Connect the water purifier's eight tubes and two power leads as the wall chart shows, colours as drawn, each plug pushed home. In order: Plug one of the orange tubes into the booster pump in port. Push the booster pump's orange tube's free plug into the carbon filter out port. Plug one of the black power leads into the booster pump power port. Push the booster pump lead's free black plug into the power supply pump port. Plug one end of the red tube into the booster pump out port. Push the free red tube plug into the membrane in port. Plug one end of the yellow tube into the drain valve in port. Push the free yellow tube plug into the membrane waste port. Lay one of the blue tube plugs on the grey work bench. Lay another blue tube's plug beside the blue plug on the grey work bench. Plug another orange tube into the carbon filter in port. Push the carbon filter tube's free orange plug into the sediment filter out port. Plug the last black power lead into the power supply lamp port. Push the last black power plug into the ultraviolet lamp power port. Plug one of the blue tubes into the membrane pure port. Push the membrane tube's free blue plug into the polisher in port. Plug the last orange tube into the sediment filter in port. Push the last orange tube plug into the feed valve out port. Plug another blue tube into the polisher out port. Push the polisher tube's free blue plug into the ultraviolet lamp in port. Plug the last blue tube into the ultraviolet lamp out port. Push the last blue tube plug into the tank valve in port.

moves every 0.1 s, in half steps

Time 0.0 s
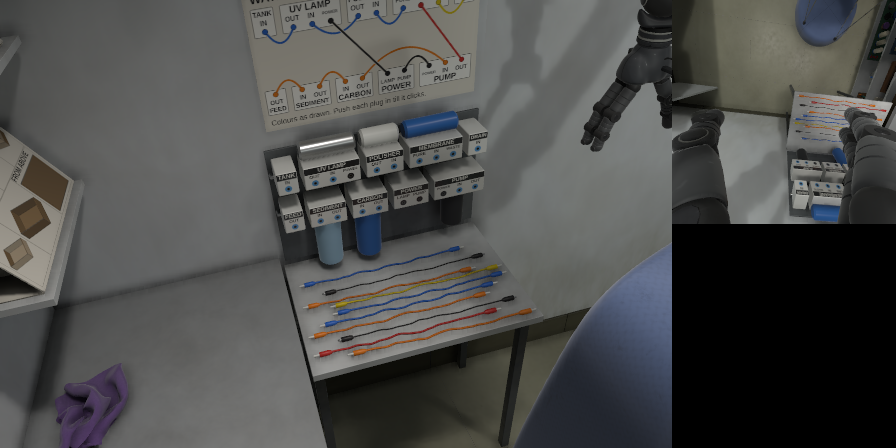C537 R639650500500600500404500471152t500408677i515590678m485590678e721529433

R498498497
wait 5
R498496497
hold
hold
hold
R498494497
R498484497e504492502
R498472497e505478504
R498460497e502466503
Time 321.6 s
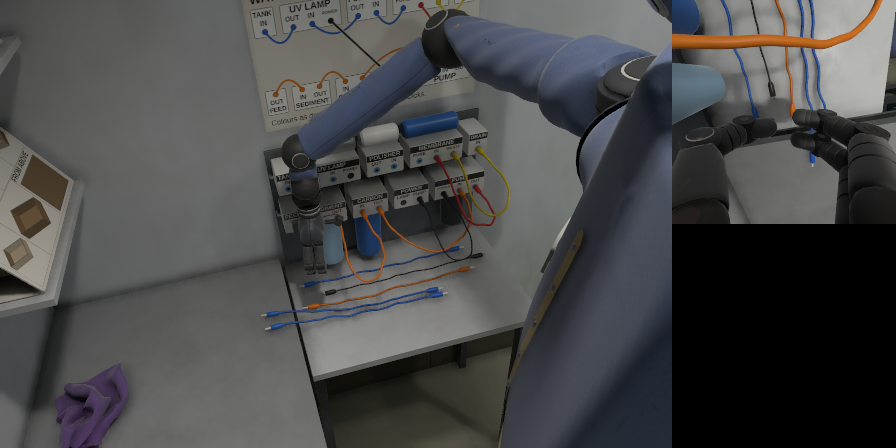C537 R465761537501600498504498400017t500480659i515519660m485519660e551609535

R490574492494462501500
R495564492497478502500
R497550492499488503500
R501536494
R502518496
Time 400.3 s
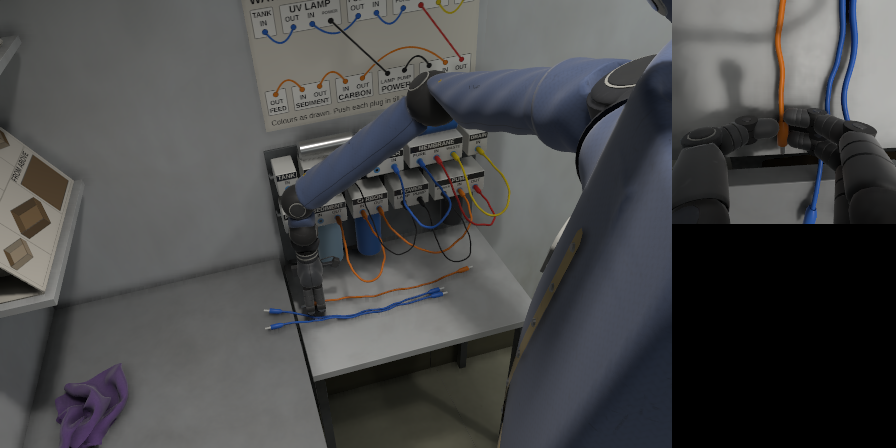C537 R460792531501600495514495401006t500482658i515509660m485515660e543635525

hold
R501496497
hold
hold
hold
hold
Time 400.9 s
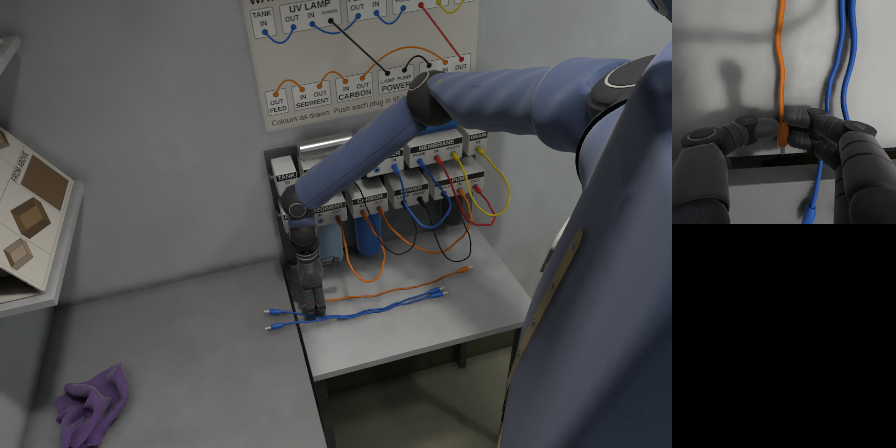C537 R460792531501600495514495401006t500482658i515509660m485515660e543635525

hold
hold
hold
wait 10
R502480492
R504462483
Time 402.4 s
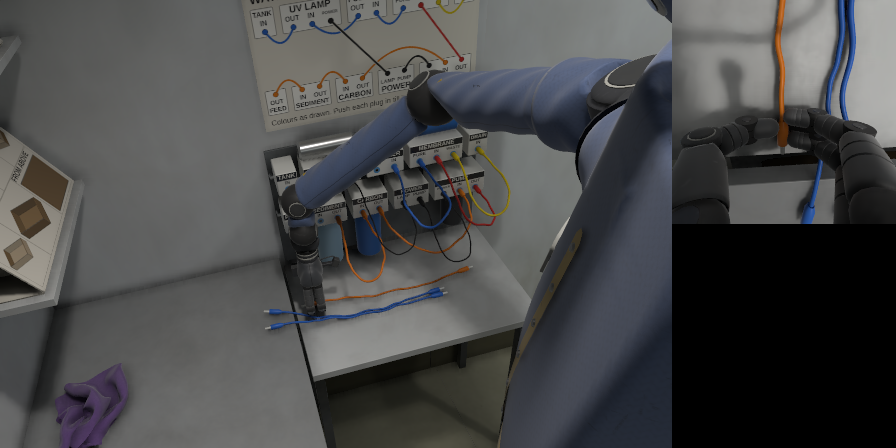C537 R460791531501600495514495401006t500482658i515509660m485515660e544635526

R505448466500498500500
R500442455502496499500
R473436479503494501500
R444438512503492501500
R419456522502492499500e425484474
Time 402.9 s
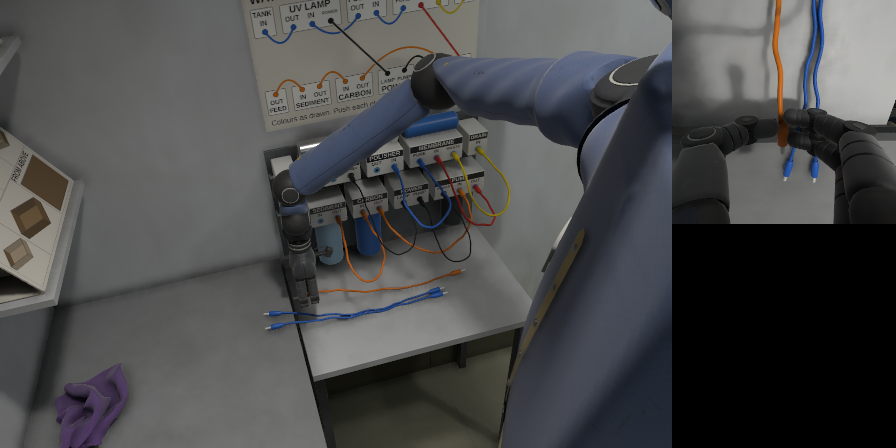C537 R454775526499600497518497402006t500483658i515509660m485515660e544627528

R408480515503492498500
R406498509504492500500
R417510502504494500500
R440524502503496501500
R462534500
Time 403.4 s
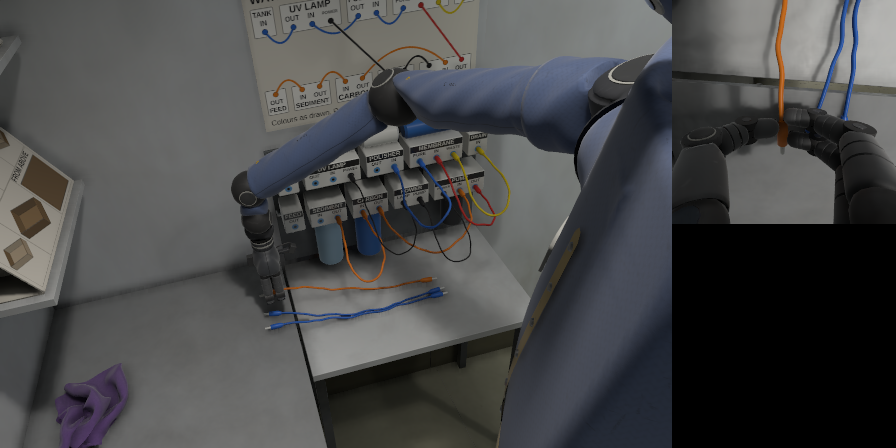C537 R432775529501600499524499403006t500483658i515509660m485514660e522630516

R486534500504498502500
R496526498
R502514496
hold
hold
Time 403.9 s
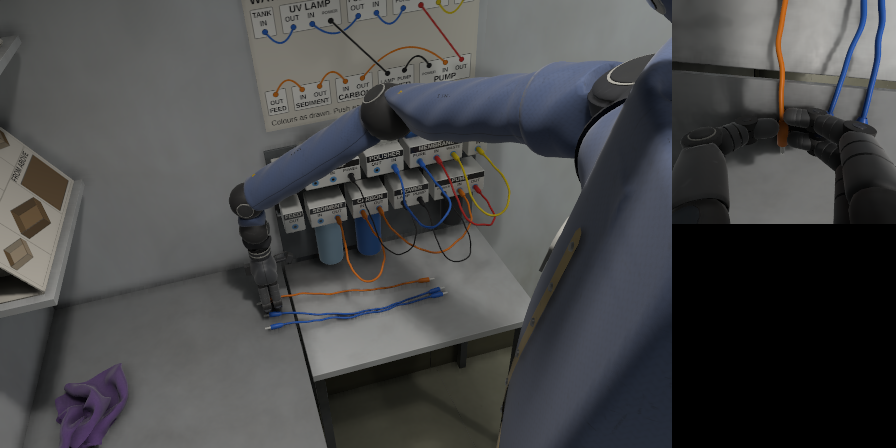C537 R429783529500600500525500403006t500483658i515509660m485514660e518634512

hold
hold
hold
hold
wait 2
Rt500502499i500499499m500499499
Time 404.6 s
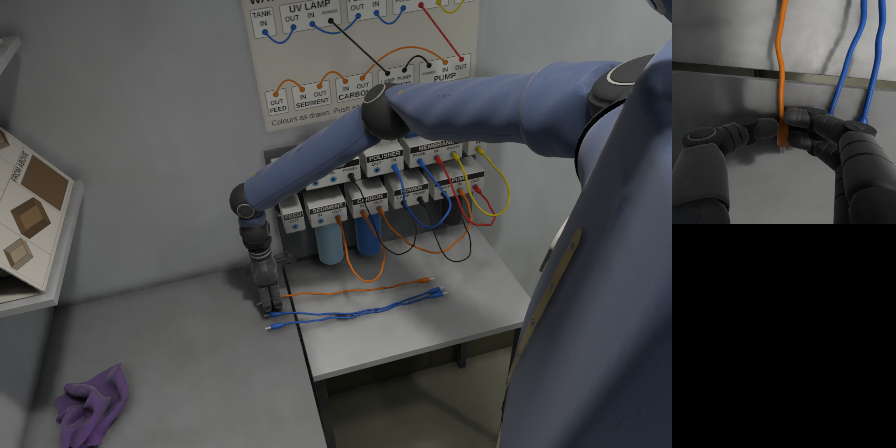C537 R429783529500600500525500403006t500483658i515509660m485514660e518634513

Rt500499500i500505500m500502500
Rt500497500i500510500m500504500
Ri500510499m500504500
Ri500507500
Ri500503500
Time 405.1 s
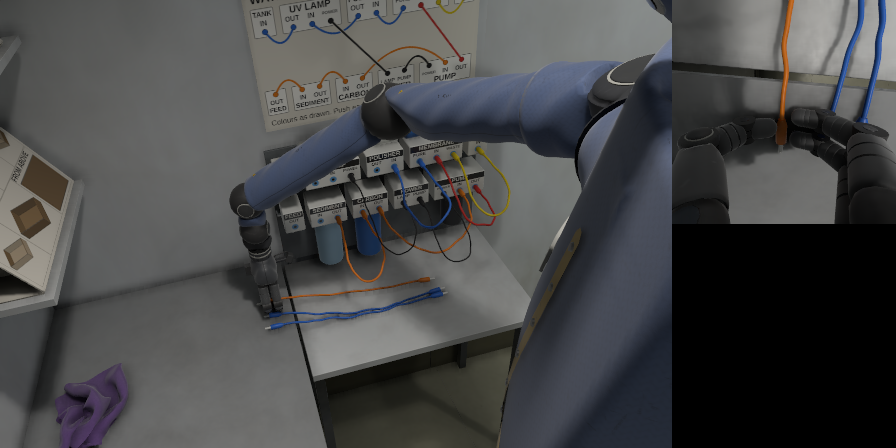C537 R429783529500600500525500403016t500480658i515518660m485518660e518634513

hold
R501494497
R501478497
R499458498
R489446497494502499500
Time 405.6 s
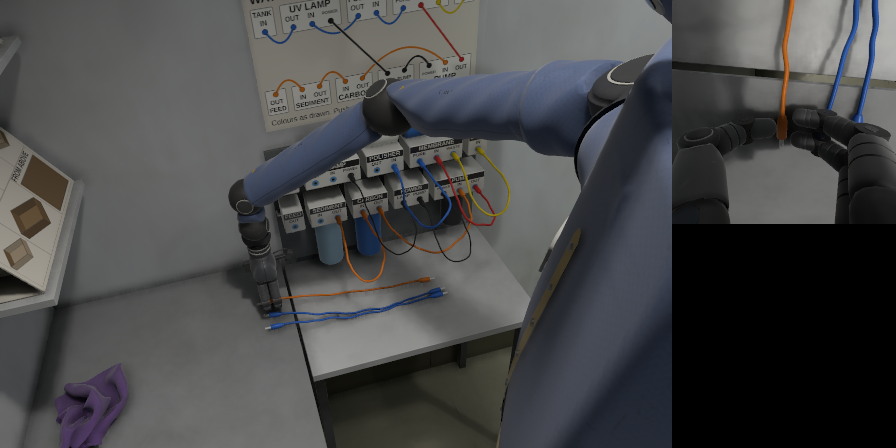C537 R429779530500600500525500403017t500479658i515519660m485519660e520632514

R479444497489504497500
R475452497488504496500
R480464498491502496500
R489478497
hold
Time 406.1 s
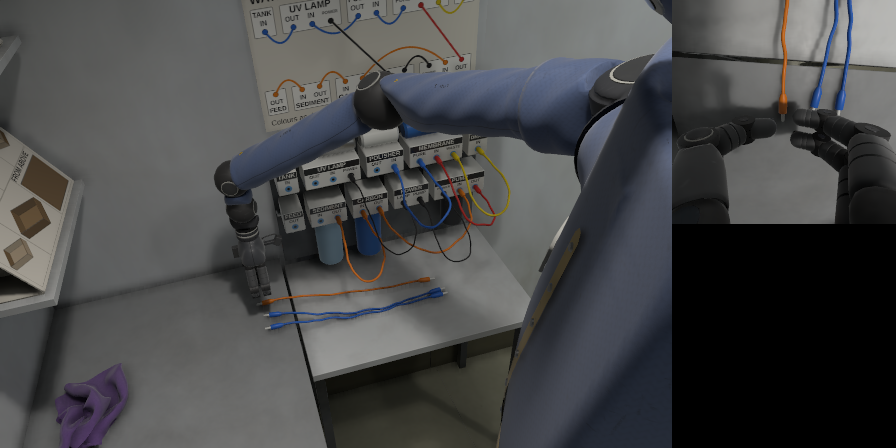C537 R424769529502600492523492403017t500479658i515519660m485519660e515628513

hold
hold
R501496497
hold
hold
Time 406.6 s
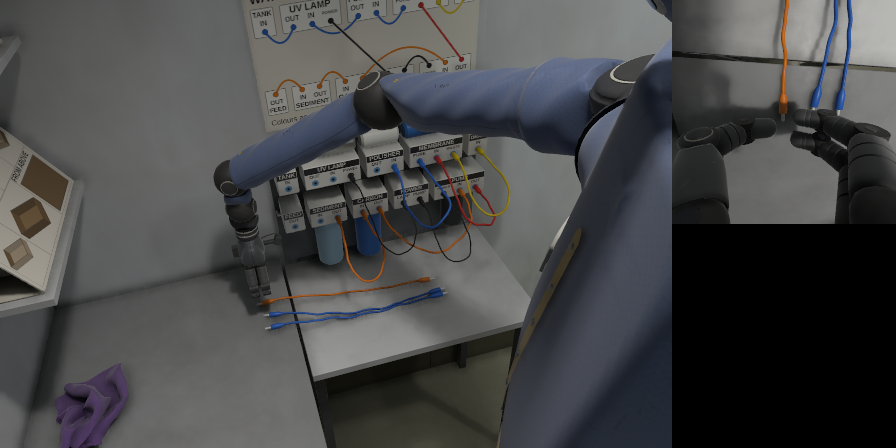C537 R424769529502600492523492403017t500479658i515519660m485519660e515628512

hold
R506506499
R515526498503496501500
R521544496504494500500
R522552498506494501500
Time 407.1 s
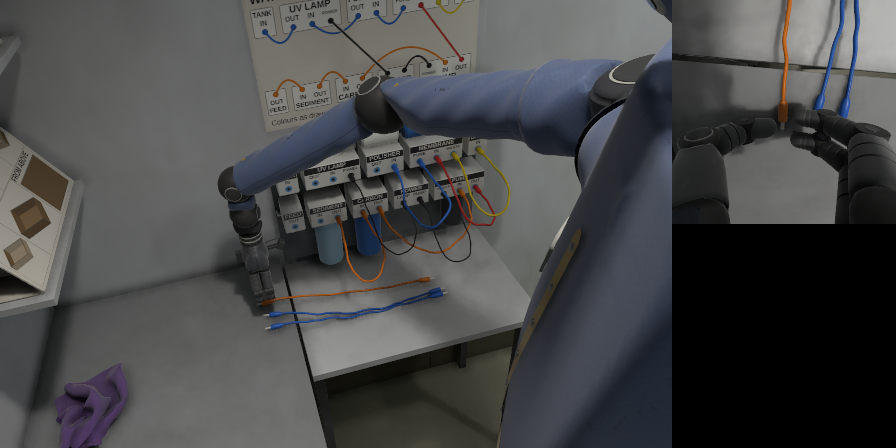C537 R426774530502600494525493403017t500479658i515519660m485519660e515631512

R520550497504494502500
R512536497
R504522495
R502510496
R502502496
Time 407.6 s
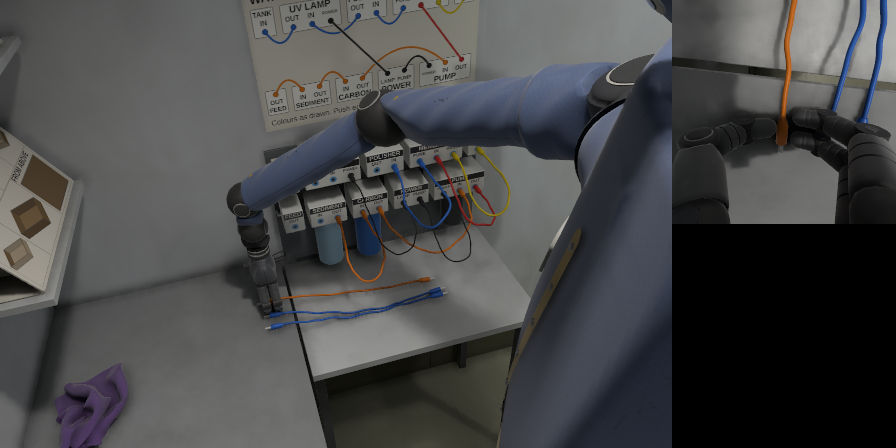C537 R428784530502600495528495404017t500479658i515519660m485519660e515637510

R503502498
Rt500505500i500495500m500495500
R502502496t500505501
Ri500495500m500495500
Rt500498501i500495500m500500499
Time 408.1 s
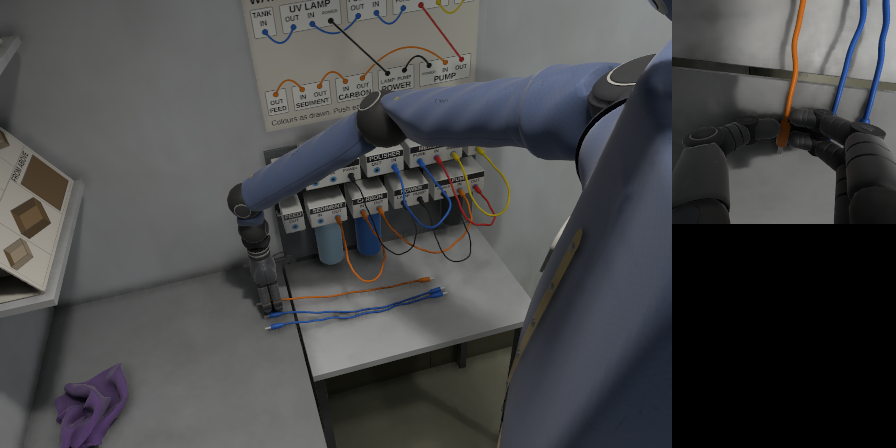C537 R429785530501600495528495404008t500484658i515515660m485515660e516637510

Ri500495500m500501500
Rt500497501i500495500
R502502499i500495500
R502502499i500495500
Ri500495500
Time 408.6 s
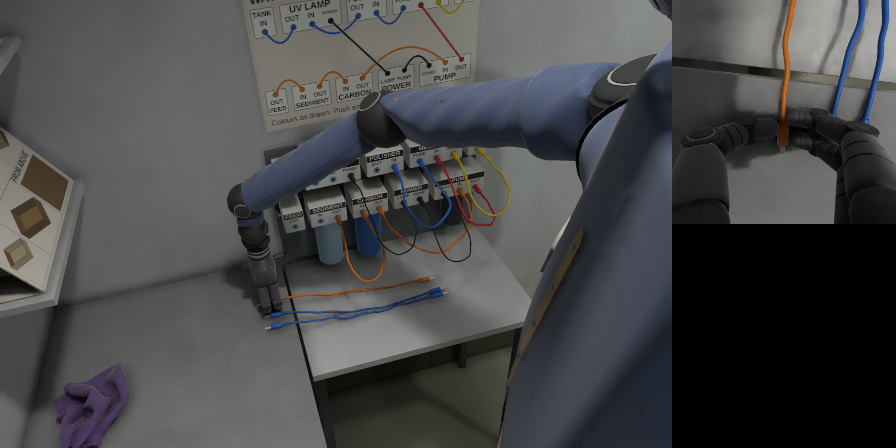C537 R429785529501600495528495404008t500482657i515511660m485516660e515637509

Ri500495500
Rt500504499i500497498m500496498
Rt500510496i500493496m500491496
Rt500515493i500489493m500487494
hold
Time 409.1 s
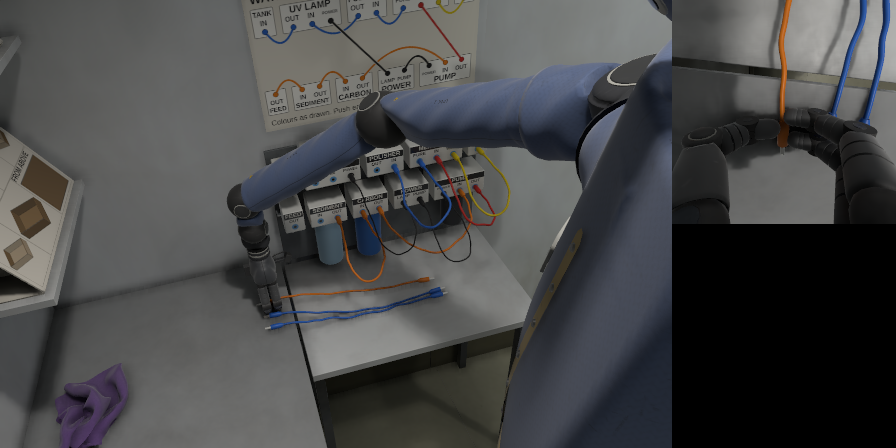C537 R428785529502600495528495404004t500485657i515509659m485514659e515637509

Ri500488494
hold
Rt500512494m500488494
hold
R503492493
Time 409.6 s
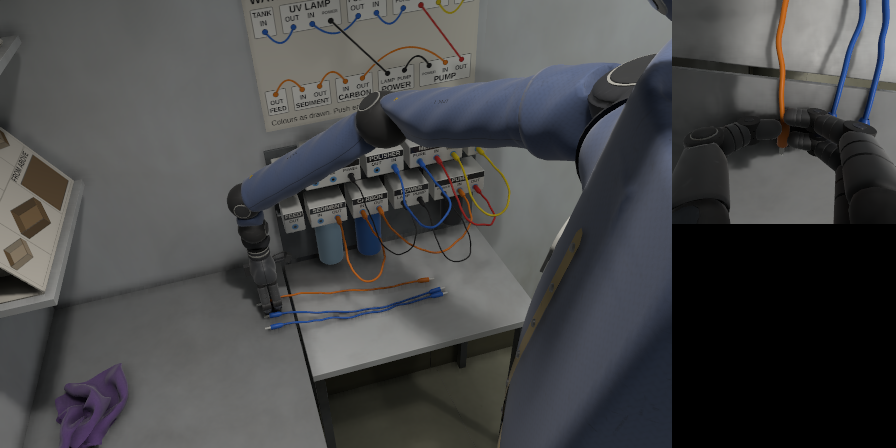C537 R428785529502600495528495404003t500486656i515508660m485514660e515637509

R505474485
R509458466500502500500
R517452440500504500500t500513493i500487493m500488495
R516438431502506499500t500512493i500488493m500490495
R499406449502508499500t500512494m500490495
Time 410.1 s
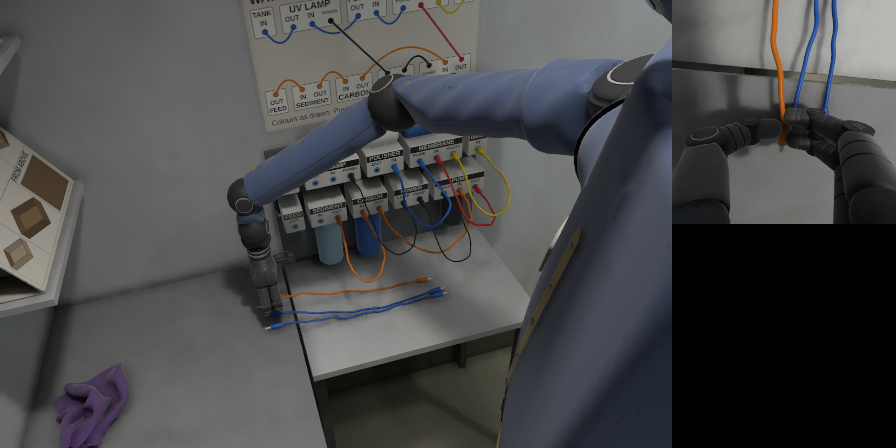C537 R431774519501600496525496403002t500486657i515508661m485513659e523630517

R482382471501512497500m500489495
R477378482500514496500t500514492i500487492m500488494e486442508
R475378483500516496500
R479376485501516497500
R483372484502518496500
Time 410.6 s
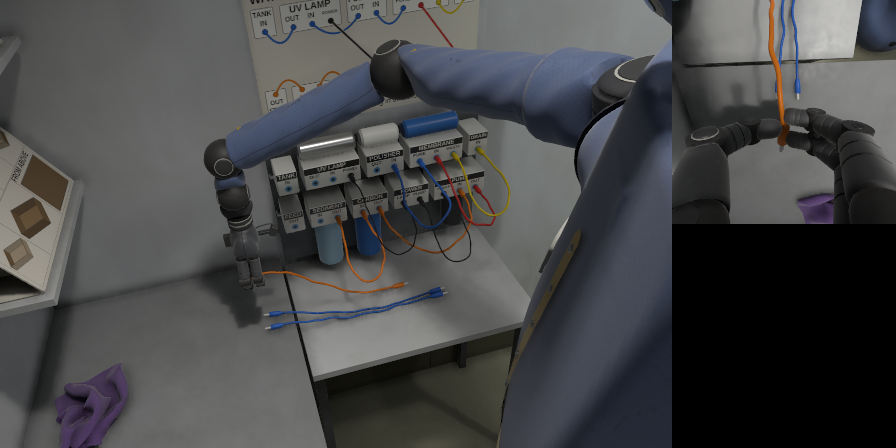C537 R425742513501600497512497401002t500486658i515508661m485513660e525614522

R486376485501518494500
R482378486501518494500e477446493
R474378488502518496500e468442490
R463378490502520496500
R455384495504526495500
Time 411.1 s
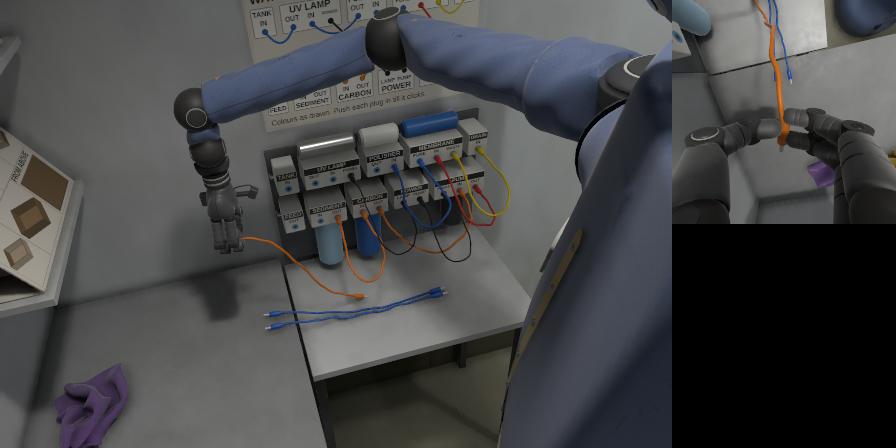C537 R419710510503600499494499400002t500486658i515507661m485513660e521599522

R443388503504536495500e432424460
R432398512505546497500e418396445
R424408521508554497500e408394428
R416422528508560497500e395410407
R416436531508560497500e395438396
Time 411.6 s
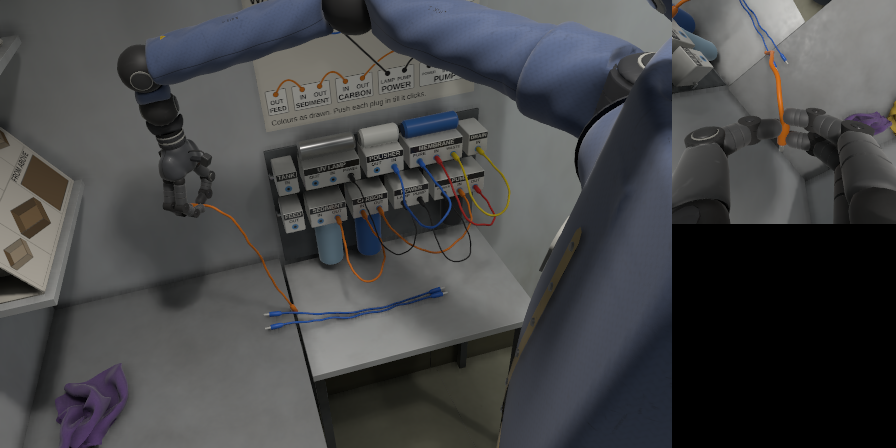C537 R400685515507600501451504413002t500486658i515507661m485513660e501574507

R419442532507552500500e399470395
R429454530507544500500e406498394
R446468527507536500500e412516397
R458478524507528500500e418536398
R473486521506522501500e432550413
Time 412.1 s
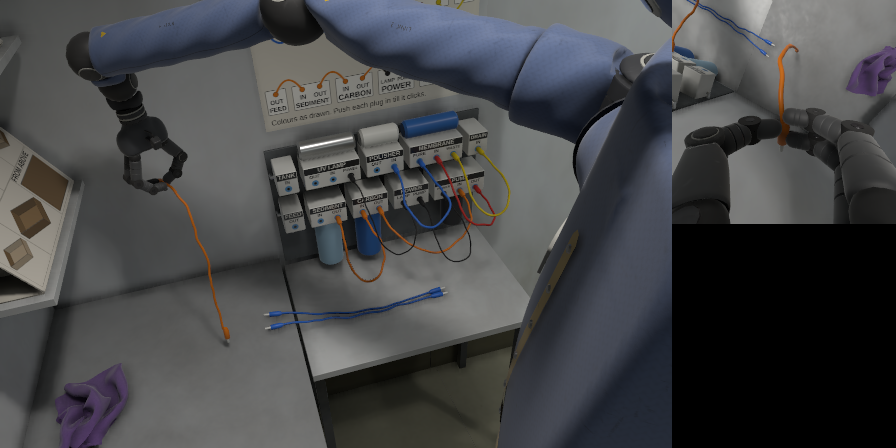C537 R383675524508600503422508438001t500486658i515507661m485513660e478570481

R509508518506522501500t500513493i500488493m500488495e485522483
R548536517507522500500i500487492m500488494e537498552
R577552518507520500500t500512493i500488492
R587558514504518500500t500514491i500486491m500487493
R589560511503516501500
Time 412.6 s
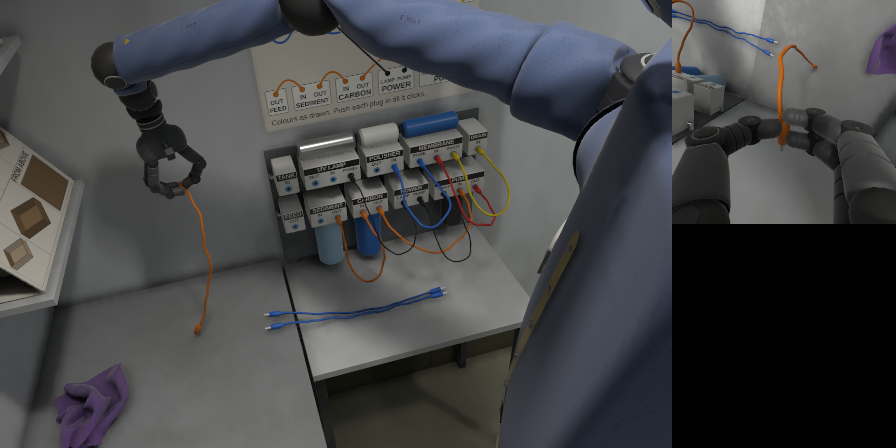C537 R394684530509599507411511457001t500486658i515507661m485513660e489569495

R588564509503516501500
R591566509503516498500t500514492
R596566511503516498500t500511494i500489494m500490495e561528556
R599568511503514501500e570534560
R603564514503512501500t500512493i500488493m500489494e575544559
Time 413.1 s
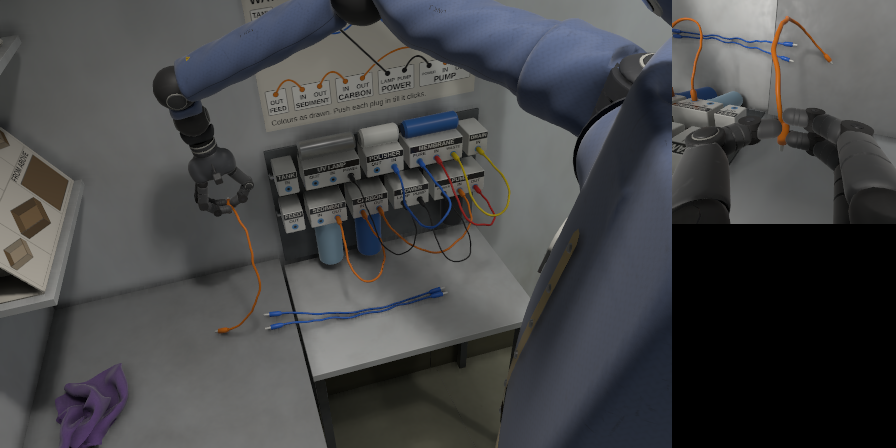C537 R419703534510599510405513471001t500486658i515507662m485513660e511574515

R606564514502510499500t500511494i500489493m500490495e569542551
R602560517502508499500
R602560517503504498500
R601560515
R604562515e568530533
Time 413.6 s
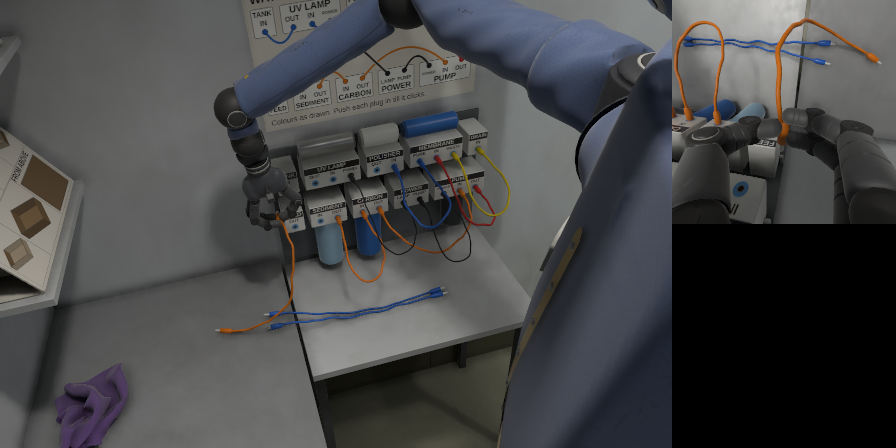C537 R444719539512599512404514477001t500486658i515507662m485513660e532582528

R603564518501500497500e563530529
R595560516
R582556518502500499500e560554524
R562548527t500512493i500488492m500488494
R539534537500498500500t500511494i500489493m500489495
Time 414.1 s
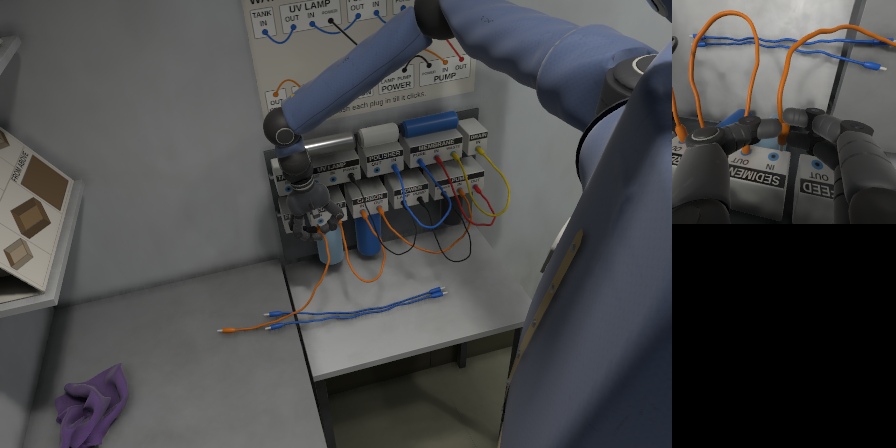C537 R471738546513598513404516477001t500486658i515507662m485513660e550592535

R512516535t500512493i500488492m500488494e511532503
R501508528t500511494i500489493m500490495e503538501
R500500514
Rt500512493m500489494
Rt500513493i500488492
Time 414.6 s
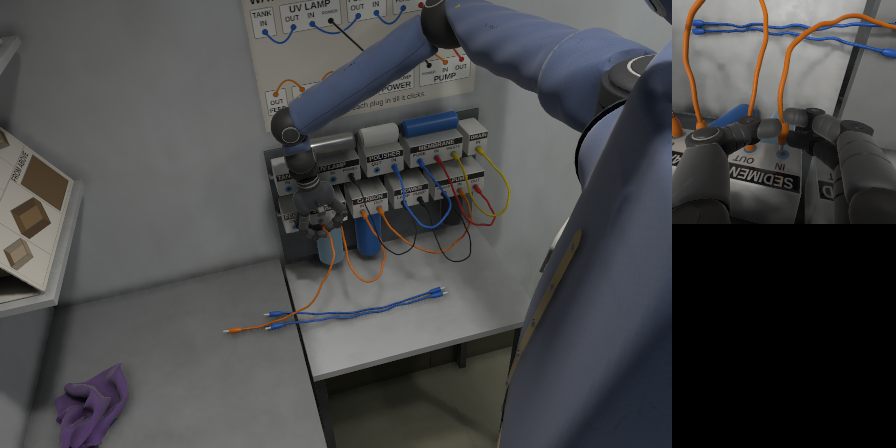C537 R472741552513598512404516476002t500486658i515507662m485513661e553597536

Rt500511494i500489493m500490495
hold
R499496498
hold
hold
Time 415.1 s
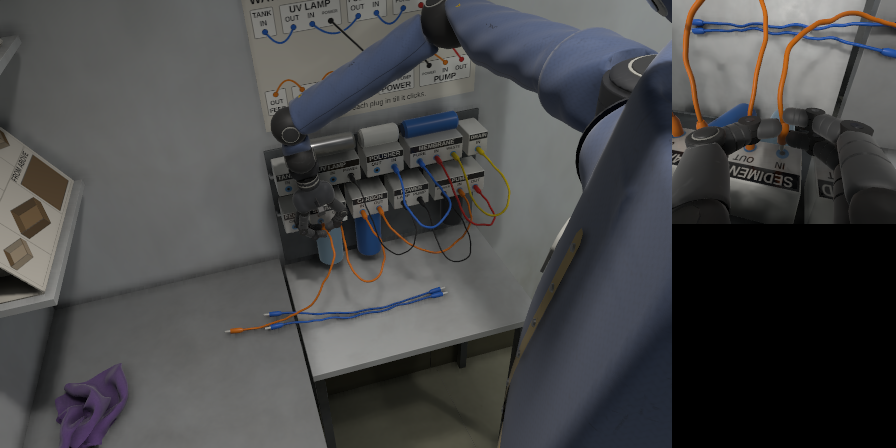C537 R472741552513598513404516476002t500486659i515507662m485513661e552597536

hold
hold
hold
hold
hold
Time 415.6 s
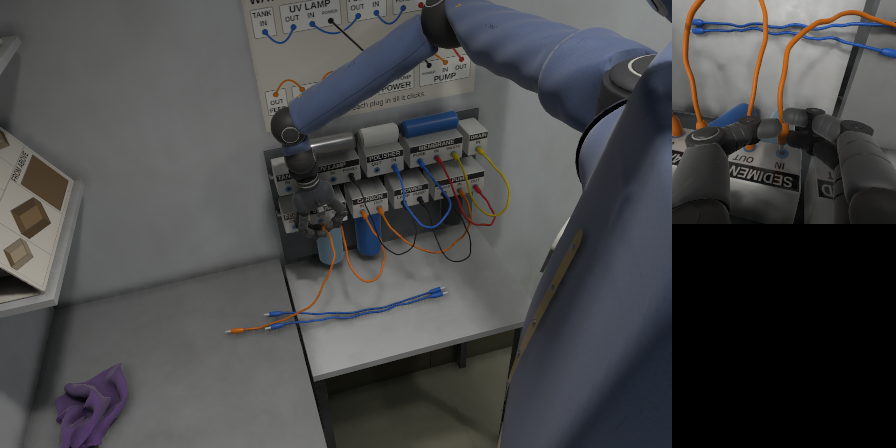C537 R472741552513598513404516476002t500486659i515507662m485513661e552597536

hold
hold
hold
hold
hold
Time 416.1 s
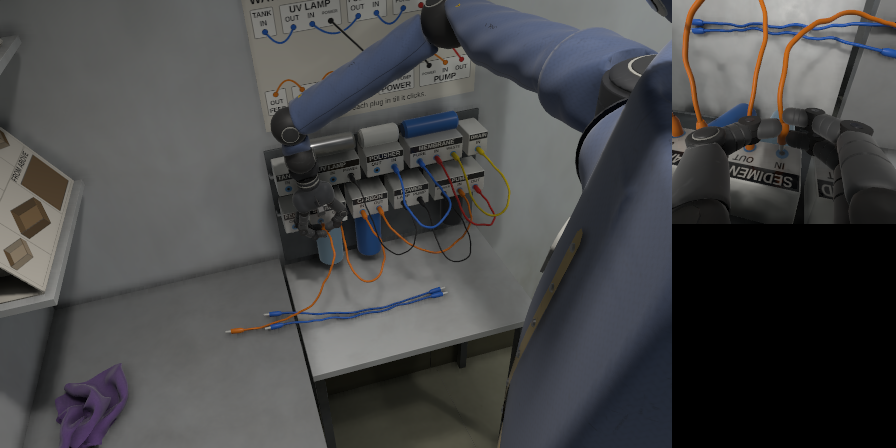C537 R472741552513598513404516476001t500486659i515507662m485513661e552597536

hold
hold
hold
hold
Rt500512493i500489493m500489494
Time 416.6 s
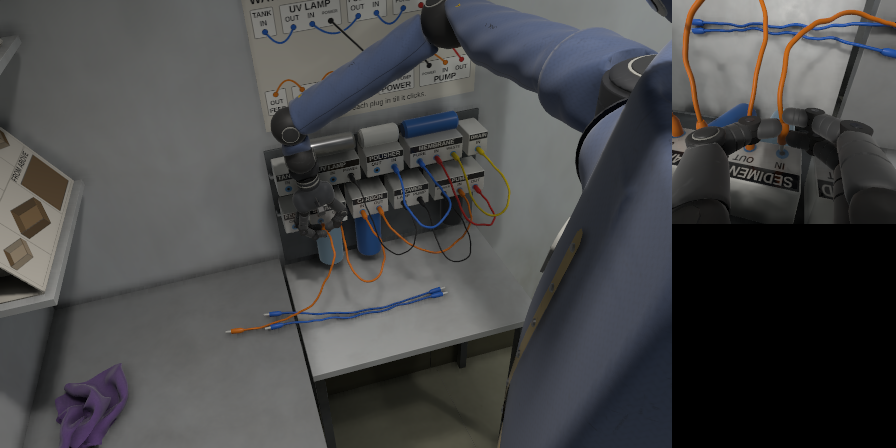C537 R472741552513598513404516476001t500486659i515507662m485513661e552597536

Rt500511493
hold
hold
hold
R499496498503500501500
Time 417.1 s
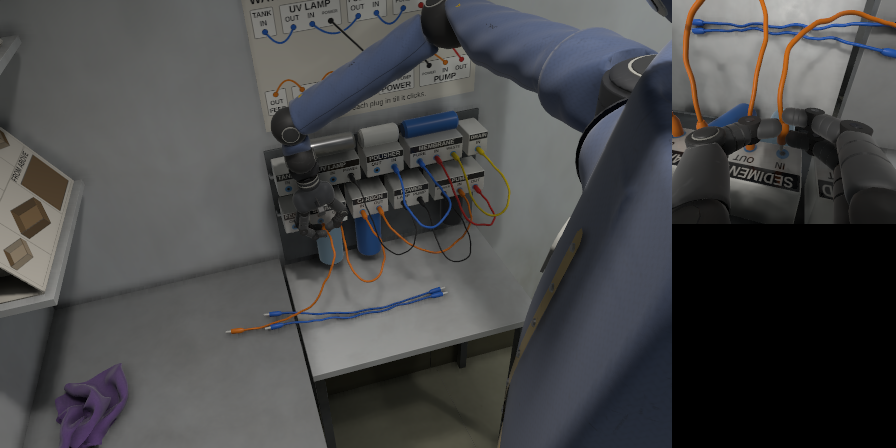C537 R472741552513598513404516476001t500486659i515507661m485513661e552597536

R497496502507498500500t500511494
R495498503508498502500t500512493
Rt500511494
R501500502
R500502504
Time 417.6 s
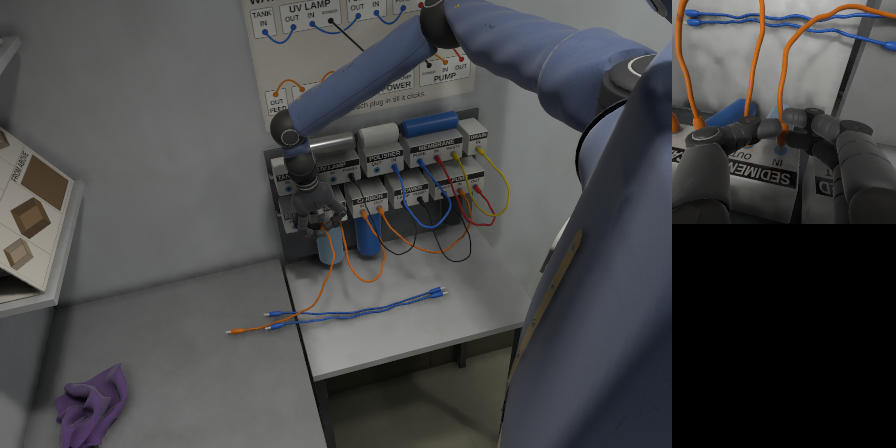C537 R471741553512598517404516476001t500486659i515506661m485512660e552597536

R501502506
R502498503
R501496502
R500494500
R499496503
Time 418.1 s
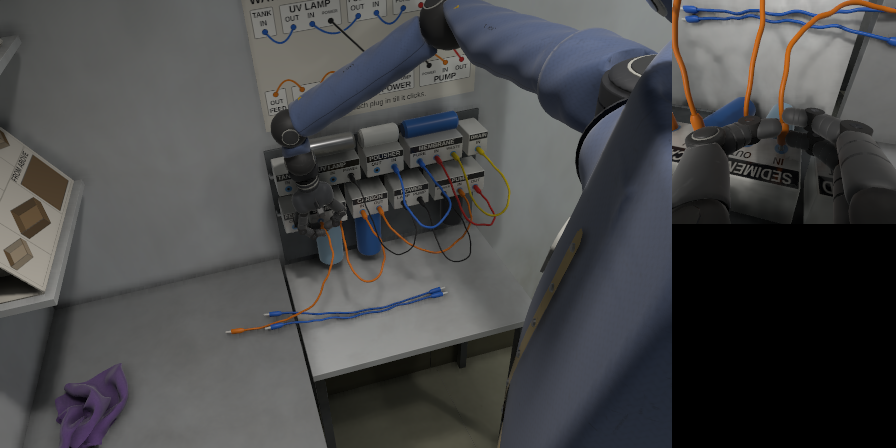C537 R471742555512598517404516476001t500486659i515507662m485513661e552597536

R497496507
R496496509t500513493i500488493m500489494
R497496511t500514491i500487491m500488493
R497496511t500516490i500486490m500486492
R498496513
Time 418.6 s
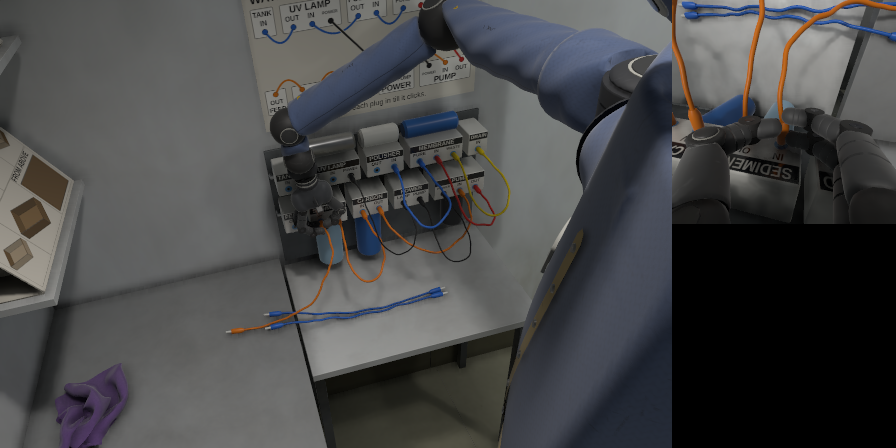C537 R470742557512598517404516476001t500486659i515506662m485512661e551598535

R498496515
R498496515i500486491
R498496513
R501496497
hold
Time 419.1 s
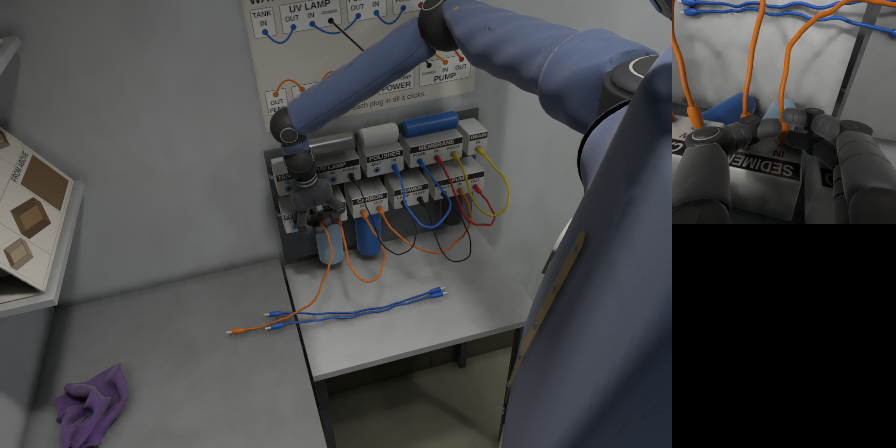C537 R470742558512598517404516475001t500486659i515506661m485513661e551598535

hold
hold
hold
hold
R501496497
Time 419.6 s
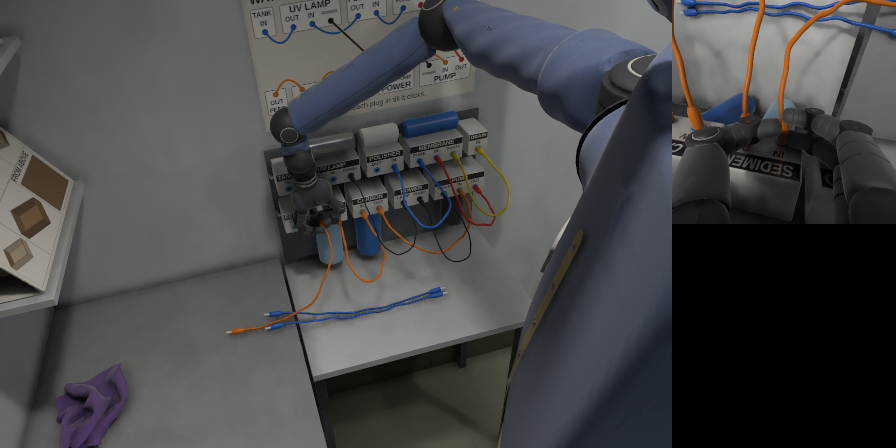C537 R470742558512598517404516476001t500486659i515506661m485512661e551598536

hold
hold
hold
hold
hold
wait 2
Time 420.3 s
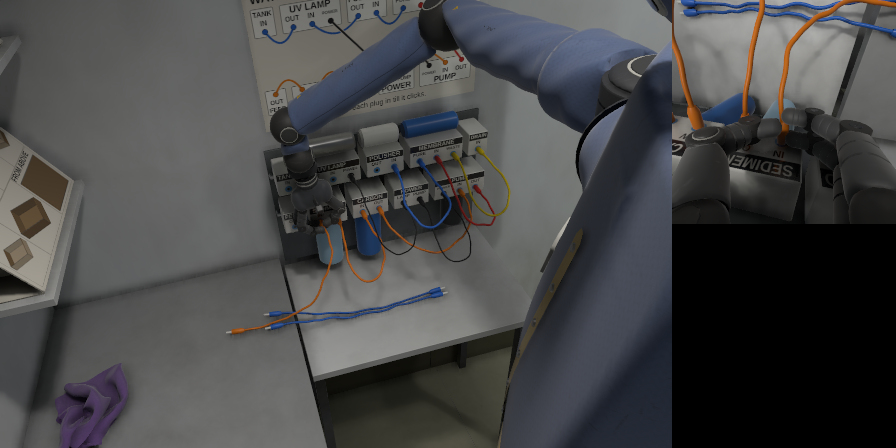C537 R470742558512598517404516476001t500486659i515506661m485512661e551598536

hold
Rt500511492i500492493m500490494
Rt500502497i500503497m500499497
Rt500495499i500510499m500506499
Rt500494500i500512499m500507499
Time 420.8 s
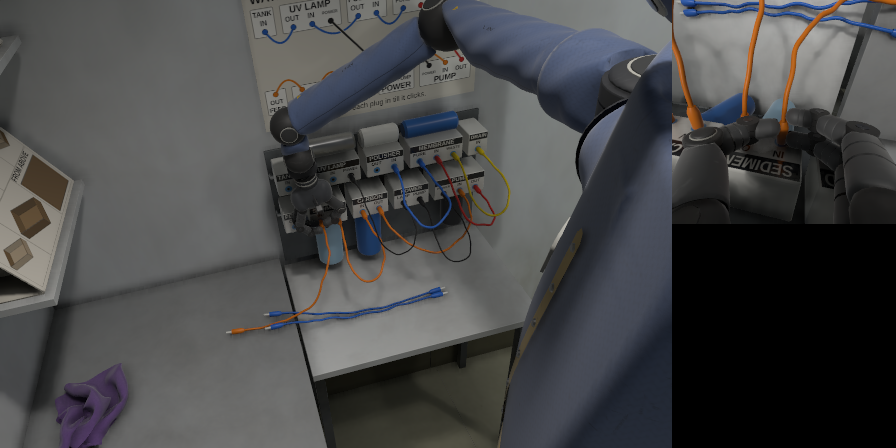C537 R470742558512598517404516476008t500483658i515513660m485515659e551598536

Rt500494501i500510500m500507501
Ri500506500m500503501
Rt500499500i500501500
R502494496
R500478488t500501500
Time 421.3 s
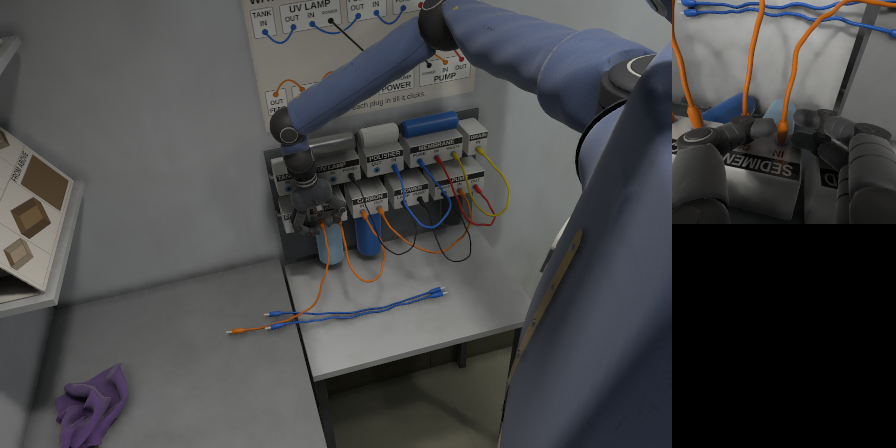C537 R470741558512598517404516476018t500479659i515520660m485519660e551598536

R493464478
R471472461497490499500
R446492444493478497500
R424512432491464496500e417514472
R413524425488452496500e407514464
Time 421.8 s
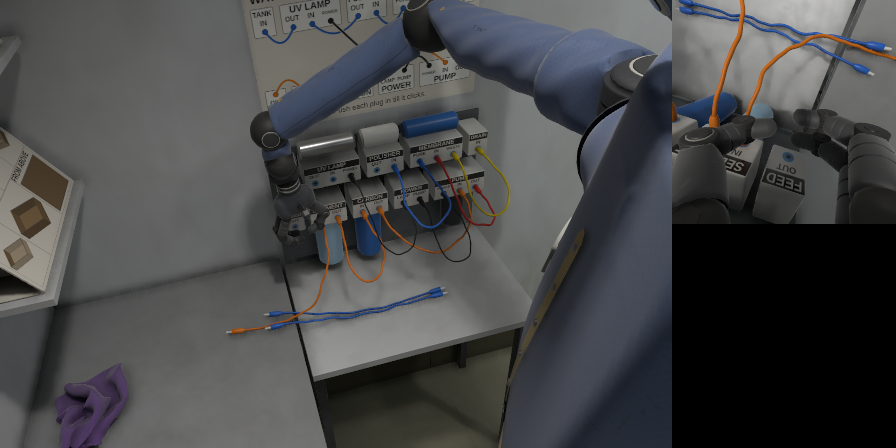C537 R457740545510598514412516455017t500479659i515519660m485519660e542597533

R413524425486446497500e417514462
R421520429486442500500e424516465
R429518431484440501500
R431518430485438502500
R429522431488440503500
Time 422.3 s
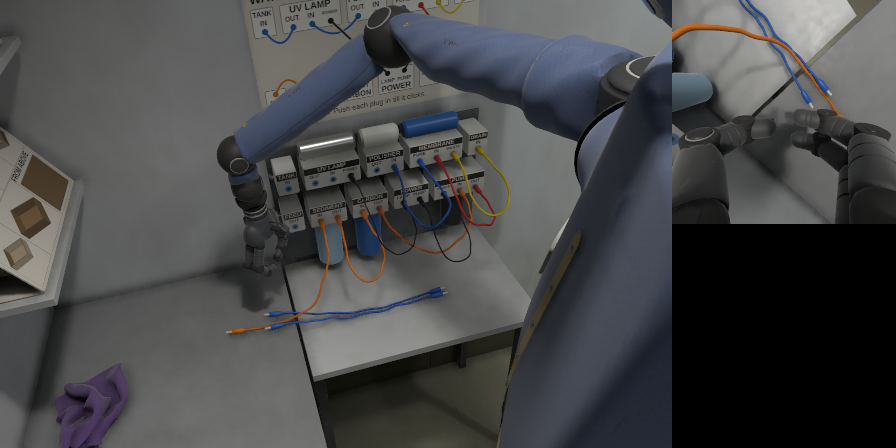C537 R435746525506600505451507413017t500479659i515519660m485519660e522599523

R427530432488440503500e430520452
R420536432487440506500e424524446
R417536434490442506500e430544445
R422538443492450505500e438558442
R430542452493462507500e441560443
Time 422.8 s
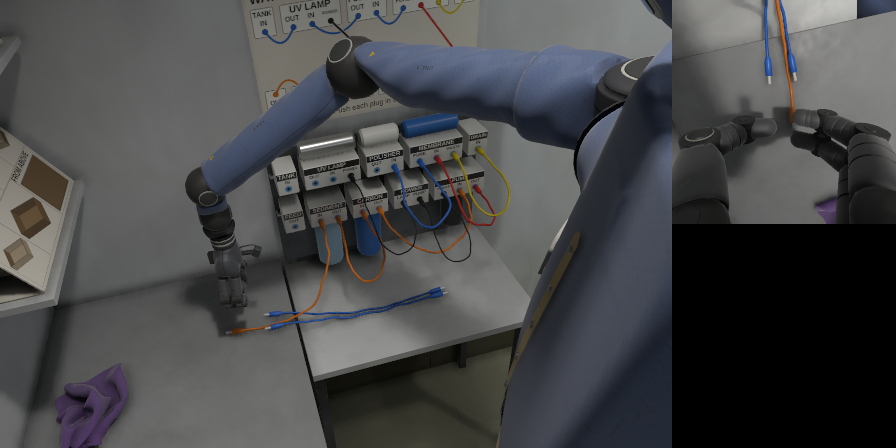C537 R413758509503600496501496400017t500479659i515519660m485519660e503607509

R445542464494474506500
R464542473498484504500
R481538484
R491530494
R498516497
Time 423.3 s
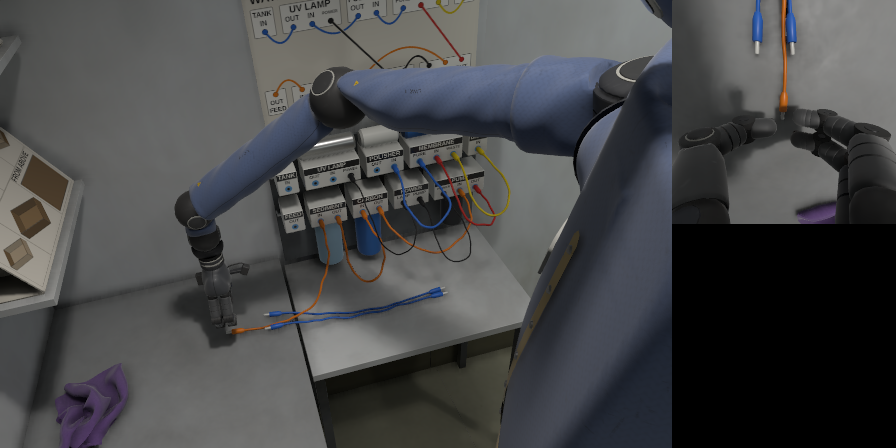C537 R405768504502600494511494401017t500479659i515519660m485519660e494618498

hold
hold
hold
hold
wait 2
R508506497
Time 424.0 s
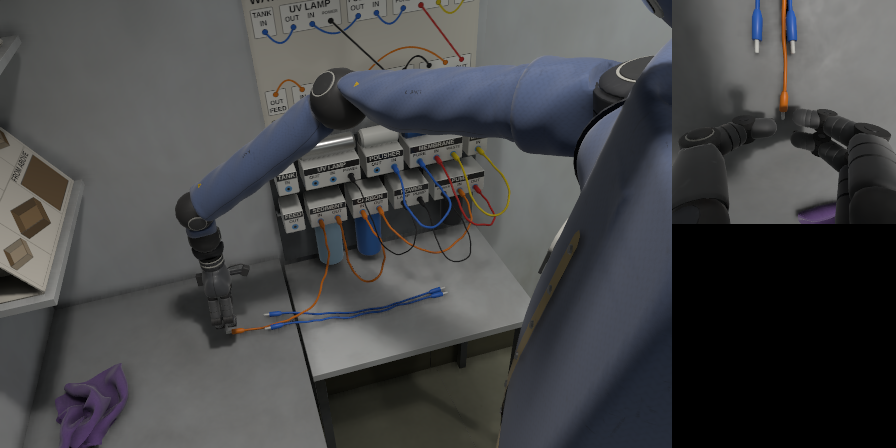C537 R405769504501600494511494401017t500479659i515519660m485519660e494618498

R517528497
R524546497501500502500
R526554496
R521548496
R513538494
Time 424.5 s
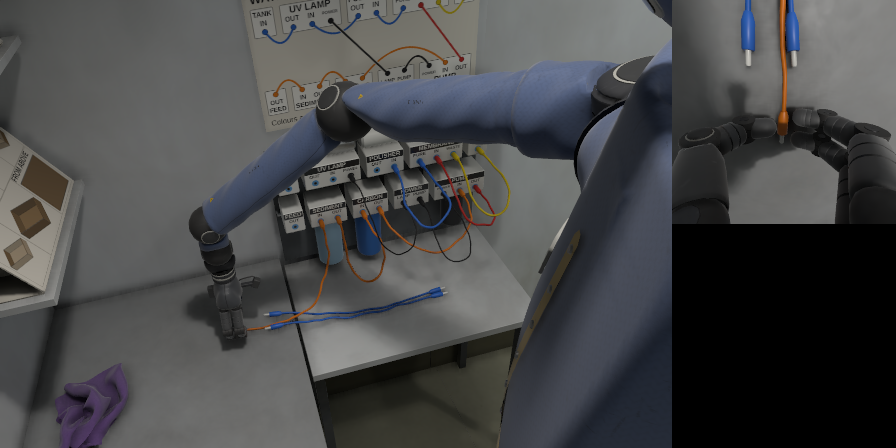C537 R410781503501600495511495401017t500479659i515519660m485519660e496626498

R505524497
R503512498
R503504498
R502504496
Rt500504501i500495500m500495500
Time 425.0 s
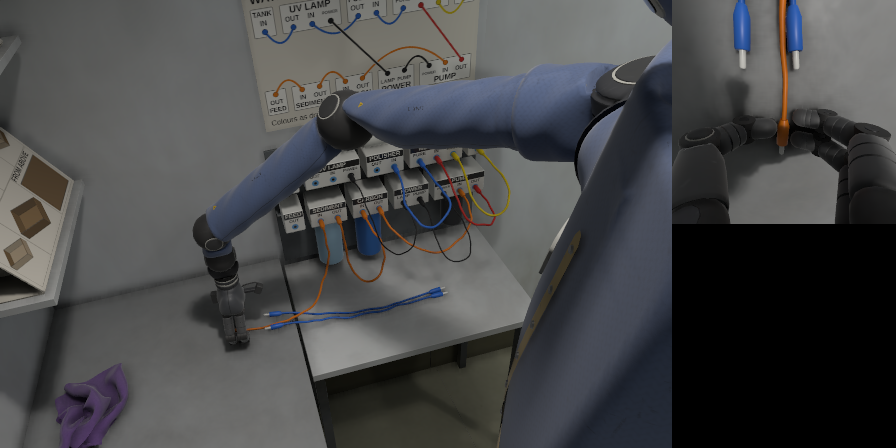C537 R410785504500600495511495401016t500480658i515519660m485519660e496629496

R504502495t500503501
Rt500503501i500495500m500495500
Rt500498501i500495500m500499500
Ri500495500
Ri500495500
